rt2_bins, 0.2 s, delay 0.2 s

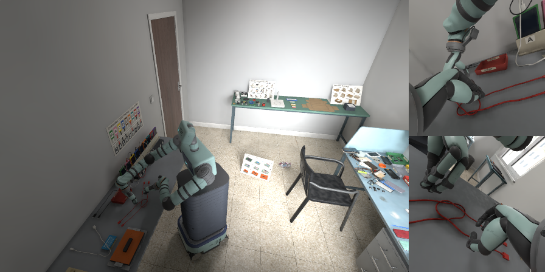R 555 -74 822, -1 0 -100, -34 94 0, 7, tips 14 25 91, 15 54 91, 5 37 62. L 443 -118 832, 27 -35 -90, -96 -1 -28, 0, tips 11 -42 102, 17 -38 104, 6 -43 106. Base. Camera 530 1112 2147, -38 -74 -55, -89 46 -1

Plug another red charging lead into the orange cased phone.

0 122 126 120 128 128 128 233 128 128 128 128 128 128 128 128 128 127 120 119 128 128 128 255 128 130 130 128 127 128 128 128 128 128 128 128
